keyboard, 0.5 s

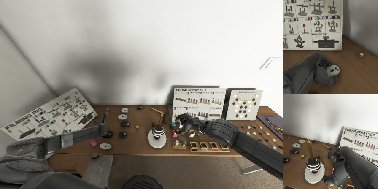R 205 493 284, -46 89 7, 14 0 99, 43, tips 15 7 125, 15 86 125, 7 44 74, -10 40 66, -22 39 59. L -333 718 434, 9 85 52, 99 0 -16, 19, tips 16 -23 125, 15 -72 126, 7 -43 74, -10 -40 65, -21 -39 59. Base. Head 15 42. Camera 1494, 0 66 75, 100 0 0

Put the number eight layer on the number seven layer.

L> d55 r85 s12 e13 x16 thumb 1 -5 -1 index 1 4 -2 middle 0 0 -4 ring 0 0 -4 little 1 0 -3
